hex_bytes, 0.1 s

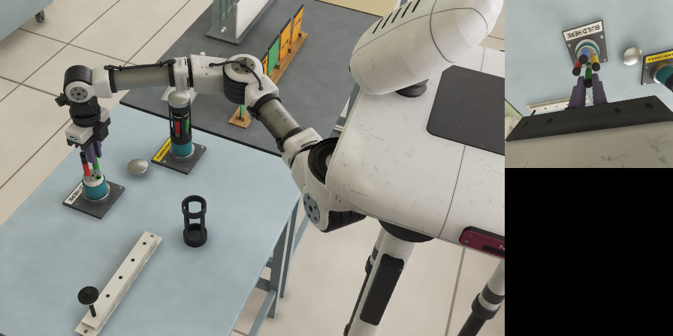R -343 1033 1020, 0 100 0, 40 0 92, 13. Base. Camera 1205, 3 72 69, 100 -5 0

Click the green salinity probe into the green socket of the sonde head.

809800815800800800FFF800800800
